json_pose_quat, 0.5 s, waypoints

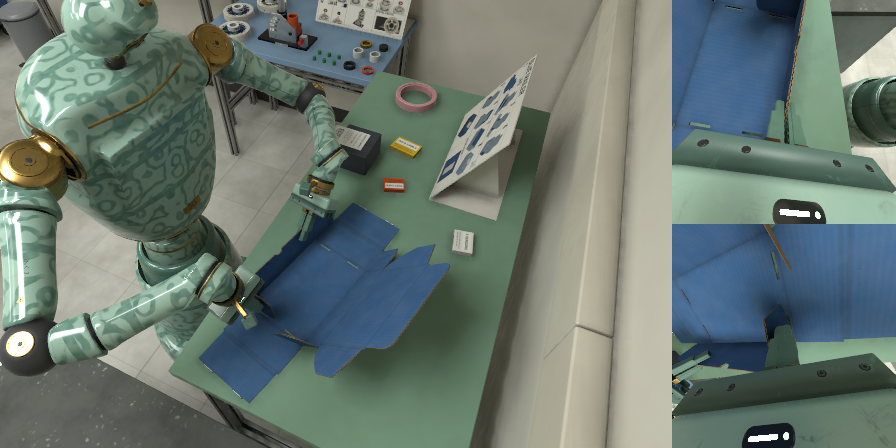R 464 -146 844, 11 33 -94, -15 -93 -34, 0. L 442 75 839, -2 -65 -76, -99 14 -9, 3. Base. Camera 859 -461 1726, -32 54 -78, 87 50 -1
{"right": {"position": [0.464, -0.146, 0.844], "rotation": [0.171, -0.981, 0.082, -0.044], "gripper": 0.000}, "left": {"position": [0.442, 0.075, 0.839], "rotation": [0.230, 0.604, -0.719, 0.256], "gripper": 0.003}, "base": [0.000, 0.000, 0.000]}

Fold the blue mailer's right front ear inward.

{"right": {"position": [0.463, -0.105, 0.844], "rotation": [0.171, -0.981, 0.082, -0.046]}, "left": {"position": [0.441, 0.075, 0.839], "rotation": [0.234, 0.600, -0.722, 0.254], "gripper": 0.000}}
